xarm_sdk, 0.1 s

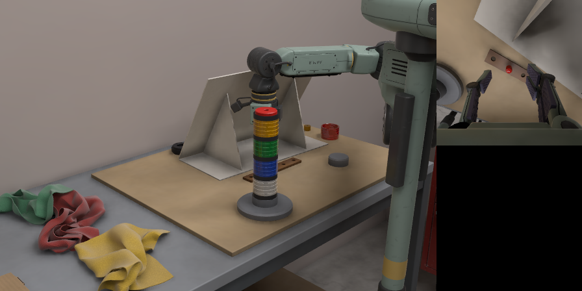R 587 133 71, 0 0 -100, 68 -73 0, 68. Base. Camera -564 902 613, 82 -45 -35, -49 -87 -2
arm.set_servo_cartesian([587.5, 132.6, 70.9, 179.9, -0.3, 43.0])
arm.set_gripper_position(485)
base.move(0.0, 0.0, 0.0)

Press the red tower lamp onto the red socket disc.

arm.set_servo_cartesian([587.5, 133.7, 58.0, 179.9, -0.2, 43.0])
arm.set_gripper_position(202)
